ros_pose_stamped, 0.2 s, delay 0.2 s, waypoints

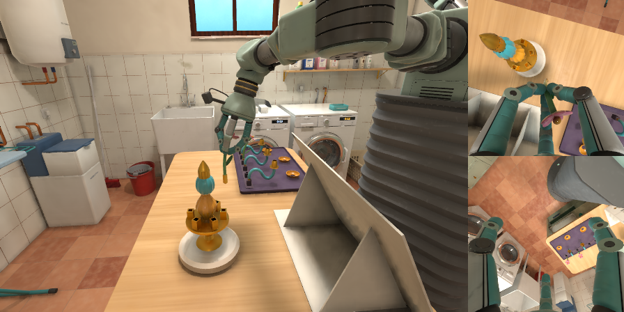R 362 -125 571, 0 0 -100, 0 100 0, 142, tips 0 -82 147, 71 41 147, -71 41 147. L 246 634 237, 2 36 -93, 93 33 14, 2, tips 0 10 144, 7 -4 144, -8 -5 144. Base. Camera -266 885 452, 82 -44 -38, -48 -88 -2
right_pose: {position: {x: 0.3616, y: -0.1251, z: 0.5706}, orientation: {x: -0.001, y: -1.000, z: 0.000, w: 0.001}}
right_gripper: {position: 0.1421}
right_thumb: {thumb_x: 0.0000, thumb_y: -0.0818, thumb_z: 0.1467}
right_index: {index_x: 0.0707, index_y: 0.0407, index_z: 0.1467}
right_middle: {middle_x: -0.0707, middle_y: 0.0407, middle_z: 0.1467}
left_pose: {position: {x: 0.2462, y: 0.6335, z: 0.2374}, orientation: {x: -0.560, y: -0.809, z: -0.154, w: 0.095}}
left_gripper: {position: 0.0024}
left_thumb: {thumb_x: 0.0000, thumb_y: 0.0102, thumb_z: 0.1445}
left_index: {index_x: 0.0069, index_y: -0.0043, index_z: 0.1436}
left_middle: {middle_x: -0.0078, middle_y: -0.0049, middle_z: 0.1439}
base: {forward: 0.0000, left: 0.0000, turn_left: 0.000}

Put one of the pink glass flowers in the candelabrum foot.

right_pose: {position: {x: 0.3617, y: -0.1257, z: 0.5709}, orientation: {x: -0.001, y: -1.000, z: -0.001, w: 0.001}}
left_pose: {position: {x: 0.2003, y: 0.6789, z: 0.2434}, orientation: {x: -0.488, y: -0.851, z: -0.154, w: 0.116}}
left_gripper: {position: 0.0206}
left_thumb: {thumb_x: 0.0000, thumb_y: -0.0118, thumb_z: 0.1295}
left_index: {index_x: -0.0180, index_y: 0.0107, index_z: 0.1226}
left_middle: {middle_x: 0.0182, middle_y: 0.0131, middle_z: 0.1209}
base: {forward: 0.0001, left: 0.0003, turn_left: 0.000}
